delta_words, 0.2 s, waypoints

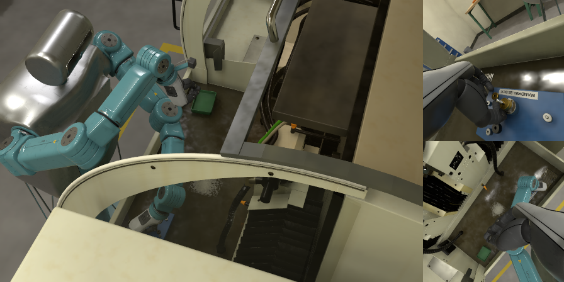R -46 1196 1109, 48 50 72, -6 84 -54, 0, tips 15 48 122, 23 49 125, 8 49 124. L -223 1652 875, 0 100 0, 90 1 44, 12, tips 18 -28 106, 18 -66 108, 6 -43 74. Base. Camera 1666, 0 79 61, 100 0 0

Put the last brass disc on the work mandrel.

R right 0 open 1t504526484i496479488m498490494 L down 2 tipaway 0 close 1t500499500i500501500m500500500
